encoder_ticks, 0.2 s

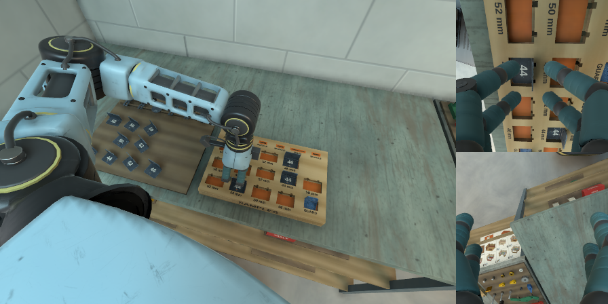R joints 104 91 -75 123 107 -114 -54, 333 -371 322, 0 0 -100, 0 100 0, 112, tips 19 -66 131, 19 66 131, -19 66 131, -19 -66 131. L joints 77 61 -96 128 -105 80 90, 351 188 82, -2 -1 -100, 94 35 -2, 23, tips 18 20 131, 19 -20 131, -19 -20 131, -19 20 131. Torso joints 713. Base. Head 36 56. Camera 111 41 601, 45 33 -83, 59 -81 0
3228,3078,1195,3449,3260,753,1435,112,19,-66,131,19,66,131,-19,66,131,-19,-66,131,2922,2736,954,3510,854,2962,3070,23,18,20,131,19,-20,131,-19,-20,131,-19,20,131,713,0,0,2048,2458,2684

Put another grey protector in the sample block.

3228,3079,1196,3450,3261,752,1436,112,19,-66,131,19,66,131,-19,66,131,-19,-66,131,2932,2877,958,3587,853,2961,2972,23,18,20,131,19,-20,130,-19,-19,130,-19,20,131,713,0,0,2048,2457,2684
